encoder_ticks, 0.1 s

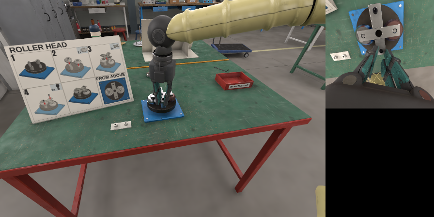R joints 135 36 61 116 -58 -76 -91, 607 -80 923, 0 0 -100, -37 -93 0, 19. Torso joints 406. Camera 135 -13 1264, 76 -11 -64, -14 -99 0
3583,2456,2740,3372,1391,1181,1010,19,406

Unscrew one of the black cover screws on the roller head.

3622,2427,2690,3364,1424,1218,1292,19,405
